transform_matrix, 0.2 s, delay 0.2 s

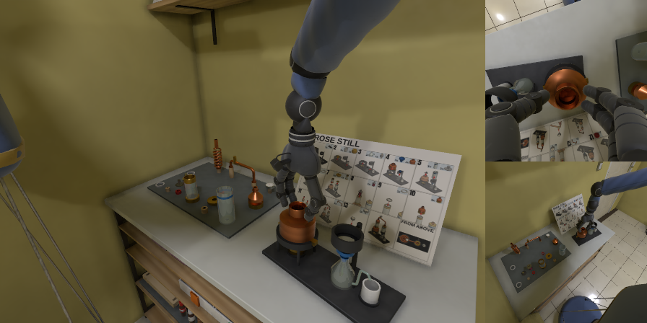R 614 -471 166, 3 3 -100, 36 93 4, 58, tips 0 -41 176, 15 40 178, -15 40 178. Base. Camera 102 -747 535, 68 62 -38, 65 -75 -5
matrix: -0.931 0.364 0.034 0.614 0.365 0.930 0.031 -0.471 -0.021 0.041 -0.999 0.166; gripper: 0.058; thumb: 0.000 -0.041 0.176; index: 0.015 0.040 0.178; middle: -0.015 0.040 0.178
base: 0.000 0.000 0.000

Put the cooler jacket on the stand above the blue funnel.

matrix: -0.931 0.364 0.034 0.613 0.366 0.930 0.031 -0.465 -0.021 0.041 -0.999 0.184; gripper: 0.064; thumb: 0.000 -0.044 0.176; index: 0.015 0.043 0.178; middle: -0.015 0.043 0.178
